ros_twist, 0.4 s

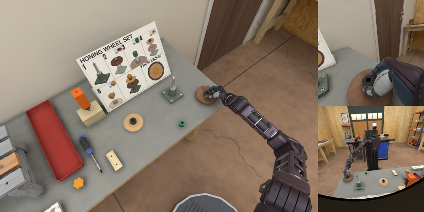R 443 -540 31, 72 21 -66, 28 -96 0, 16, tips 12 20 104, 12 60 105, 5 37 55, -8 33 50, -18 33 45. Base. Camera 317 49 846, 30 -39 -87, -80 -60 -1

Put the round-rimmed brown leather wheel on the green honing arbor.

twist: {linear: {x: 0.038, y: -0.004, z: 0.028}, angular: {x: 0.02, y: 0.01, z: 0.09}}
gripper: {position: 0.001}
thumb: {thumb_x: 0.003, thumb_y: 0.001, thumb_z: 0.002}
index: {index_x: 0.000, index_y: 0.000, index_z: 0.000}
middle: {middle_x: 0.000, middle_y: 0.003, middle_z: -0.005}
ring: {ring_x: 0.000, ring_y: 0.000, ring_z: 0.000}
little: {little_x: -0.001, little_y: 0.003, little_z: -0.002}
cmd_vel: {linear: {x: 0.000, y: 0.000}, angular: {z: 0.000}}
